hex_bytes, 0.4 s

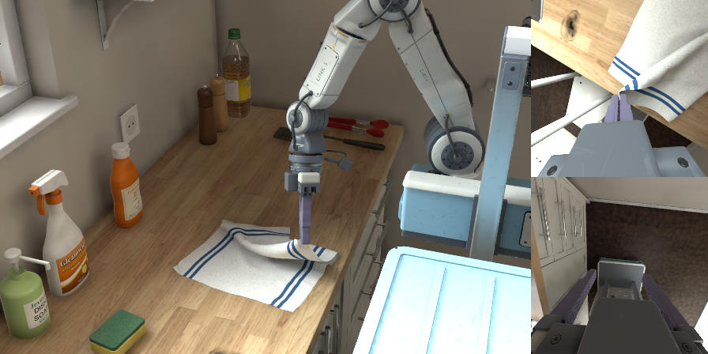R 594 741 1498, 0 100 0, 94 0 -34, 80. L 65 817 1175, -3 93 -37, -17 36 92, 1. Camera 1850, -1 50 87, 100 2 0

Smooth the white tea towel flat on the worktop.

8008008008008008000008867DCBA28BB7D7624FFF
